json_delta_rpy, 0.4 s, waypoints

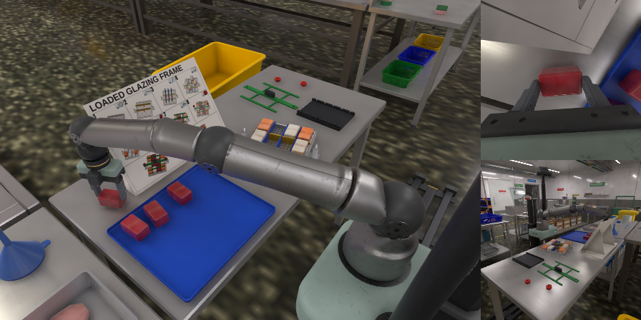R 718 265 43, 0 0 -100, -88 -47 0, 68. Base. Camera -8 547 749, 48 -58 -65, -78 -63 -1

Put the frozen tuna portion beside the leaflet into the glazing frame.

{"arm": {"position": {"x": -9.2, "y": -2.2, "z": 45.1}, "rotation": {"roll": 0.0, "pitch": -0.1, "yaw": 0.0}, "grip": 0.60}}
